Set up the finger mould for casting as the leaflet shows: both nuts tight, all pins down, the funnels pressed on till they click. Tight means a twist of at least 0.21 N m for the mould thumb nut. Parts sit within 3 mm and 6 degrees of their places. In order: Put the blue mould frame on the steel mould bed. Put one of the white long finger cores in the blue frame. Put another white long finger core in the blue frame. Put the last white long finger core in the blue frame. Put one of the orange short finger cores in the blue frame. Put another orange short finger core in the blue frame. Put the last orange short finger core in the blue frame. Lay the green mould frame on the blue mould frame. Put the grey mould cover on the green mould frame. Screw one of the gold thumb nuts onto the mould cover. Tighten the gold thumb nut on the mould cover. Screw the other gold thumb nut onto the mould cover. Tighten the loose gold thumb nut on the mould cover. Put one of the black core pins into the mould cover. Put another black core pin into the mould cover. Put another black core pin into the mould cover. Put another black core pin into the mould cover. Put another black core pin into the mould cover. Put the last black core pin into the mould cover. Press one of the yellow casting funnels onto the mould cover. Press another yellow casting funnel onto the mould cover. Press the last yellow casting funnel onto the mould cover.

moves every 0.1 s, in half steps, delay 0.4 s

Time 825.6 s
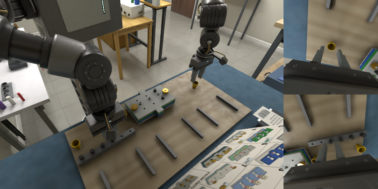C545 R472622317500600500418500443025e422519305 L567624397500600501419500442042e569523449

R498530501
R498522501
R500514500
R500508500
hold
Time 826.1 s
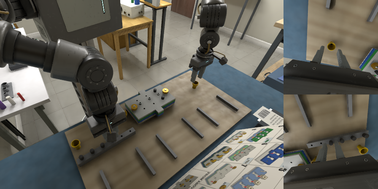C545 R473625317500600500417500444025e423521305 L567624397500600501419500442042e569523449

hold
hold
R500500500500500500475
hold
hold
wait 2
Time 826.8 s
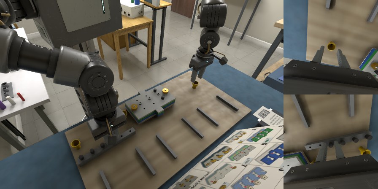C545 R472628317500600500417500444025e423524304 L567624397500600501419500442042e569523449

hold
R500494500
R500488500
R500474500
R498462501
R506448510
R515440528
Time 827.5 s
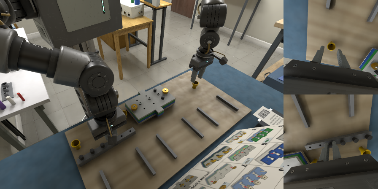C545 R472628317500600500417500444012e423524304 L567624397500600501419500442042e569523449

R532440553
R545452574e552464536
R556464588
R560474595
R559482597
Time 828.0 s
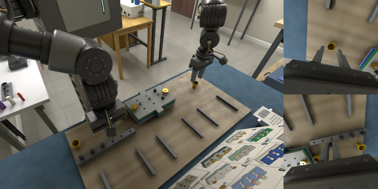C545 R474619319500600500417500444012e423518305 L567624396500600501419500442042e569523449

R557488599
R559494597
R559498597e574504565
R558506596e572506569
R556514592
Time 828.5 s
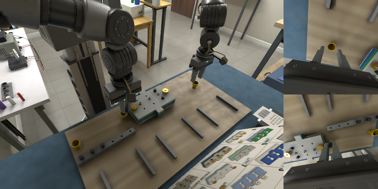C545 R486610339500600500417500444012e438512315 L567624397500600501419500442042e569523449

R547520577
R533526555
R519524531
R507520512
R501512502
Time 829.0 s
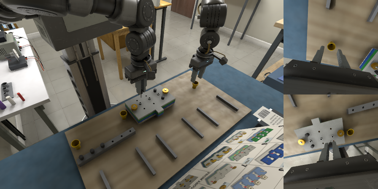C545 R500610363500600500417499444012e455513331 L567624397500600501419500442042e569523449

R499508498
hold
hold
hold
hold
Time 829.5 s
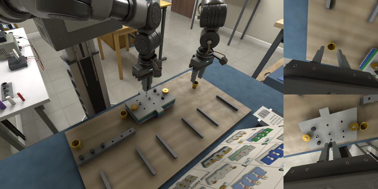C545 R505615370500600500417500444012e461518337 L567624397500600501419500442042e569523449

R497502499
R497504499
R498508501
R500508500
R500508500
R500508500
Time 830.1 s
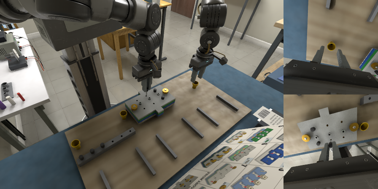C545 R505616370500600500417500444012e461519337 L567624397500600501419500442042e569523449

R498510501
R498512501
R500512500
R500512500
R500512500
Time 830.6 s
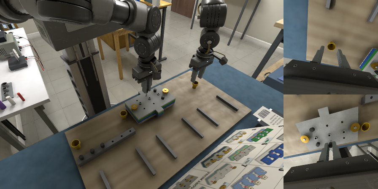C545 R505618370500600500417500444012e462520337 L567624397500600501419500442042e569523449

R500512500
R500512500
R500512500
R500514500
R500512500
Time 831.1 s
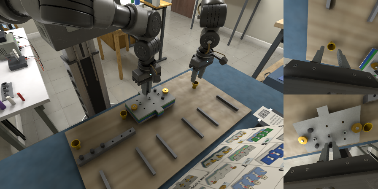C545 R505621370500600500417500444012e462522337 L567624397500600501419500442042e569523449

R500508500
hold
hold
R498500501500500500515
R498500501500500500510
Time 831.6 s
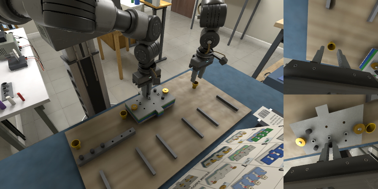C545 R505624370500600500417500444012e463525337 L567624397500600501419500442042e569523449

hold
R500500500
hold
R500490500
R499476498
R491468485
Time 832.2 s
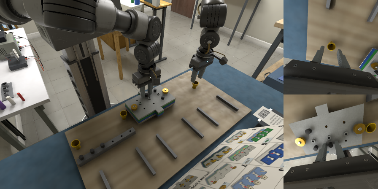C545 R505624370500600500417500444022e463525337 L567624397500600501419500442042e569523449

R479470469500500500503
R459478443e457472452
R445484421
R437488407
R433492405
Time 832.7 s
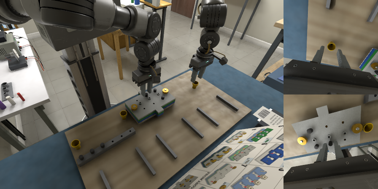C545 R504621369500600500417500444022e462522336 L567624397500600501419500442042e569523449

R432496403
R433498405
R432502403500500500500e417490445
R433504405
R436506406
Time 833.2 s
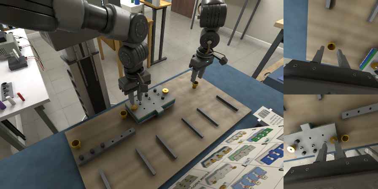C545 R492617351500600500417500444025e448517322 L567624396500600501419500442042e569523449

R436508406
R440512412
R444516424
R461516447
R478516467
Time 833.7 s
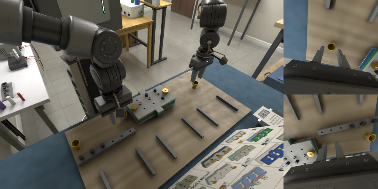C545 R476617329500600500417500444025e427516308 L567624397500600501419500442042e569523449

R492514486
R498510497
R500506500
hold
hold
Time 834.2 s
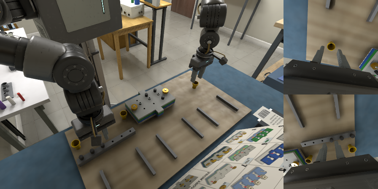C545 R464621312500600500417500444025e414519302 L567624396500600501419500442042e569523449

hold
R501500502
hold
hold
hold
